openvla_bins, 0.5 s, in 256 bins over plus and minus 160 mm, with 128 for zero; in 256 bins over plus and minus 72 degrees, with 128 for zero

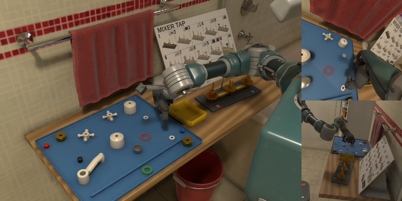R 31 45 1014, -1 82 58, -27 -56 79, 28, tips 16 17 107, 16 76 107, 6 44 74, -10 40 66, -21 39 60. Base. Camera 698, 1 -82 -57

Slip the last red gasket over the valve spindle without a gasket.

98 174 134 128 128 128 75 128 128 128 128 128 128 128 128 128 128 128 128 128 128 128 128 128 128
